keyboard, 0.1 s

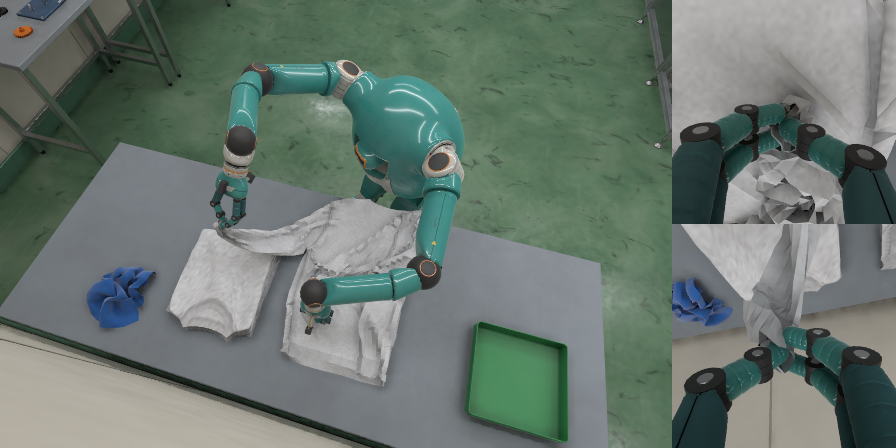R -293 895 485, -30 81 -50, 86 1 -50, 0, tips 0 -5 143, 12 6 146, -12 5 145. L -51 1177 302, 0 100 0, -96 0 29, 0, tips 0 5 141, 12 -8 144, -12 -8 144. Base. Camera 1218, 1 88 47, 100 -1 0

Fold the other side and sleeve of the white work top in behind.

L> a2 r13 w4 middle 0 2 1
